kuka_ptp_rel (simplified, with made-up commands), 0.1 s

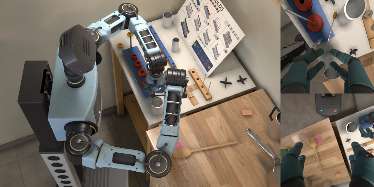R joints 85 17 -65 100 89 -114 -8, 411 -18 251, 0 0 -100, 0 100 0, 112, tips 19 -66 131, 19 66 131, -19 66 131, -19 -66 131. L joints 65 56 -72 130 -103 96 64, 358 173 101, 0 0 -100, 99 -12 0, 14, tips 18 15 131, 19 -15 131, -19 -15 131, -19 15 131. Torso joints 755. Base. Camera 271 -752 1550, 1 53 -85, 100 -1 0

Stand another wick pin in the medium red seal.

L: GRIP(13.2)
